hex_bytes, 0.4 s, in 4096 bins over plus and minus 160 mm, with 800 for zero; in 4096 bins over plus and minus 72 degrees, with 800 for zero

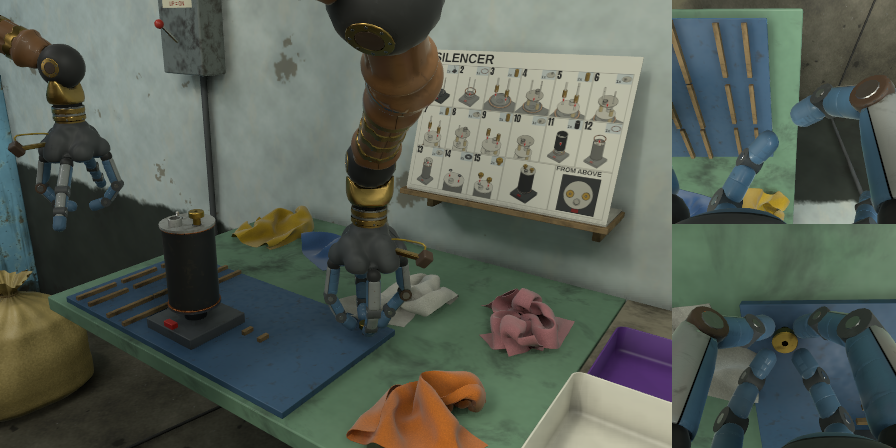R 53 499 908, -1 100 0, -99 -1 -11, 32, tips 0 -26 179, 26 0 179, 0 25 179, -25 0 179. L -513 370 1132, 0 100 0, -99 0 -12, 24, tips 0 22 163, 146 0 157, 0 -22 163, -146 0 158. Base. Camera 540, 0 33 94, 100 0 0

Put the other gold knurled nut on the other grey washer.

7FC805819800800800D65800800800800800800800800800800800800800800800800800800E05800800800800800800800800800800800800800800800
